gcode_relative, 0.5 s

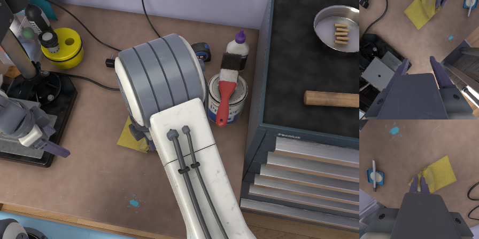R 624 50 77, -1 0 -100, 68 73 0, 7. L 547 244 188, 16 -15 -98, -67 -74 0, 59. Camera 294 -100 924, 44 10 -89, 19 -98 -1

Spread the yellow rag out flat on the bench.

T1 G91 G1 X-11.7 Y-19.9 Z-23.9 A-0.2 B0.0 C1.6 S5.2
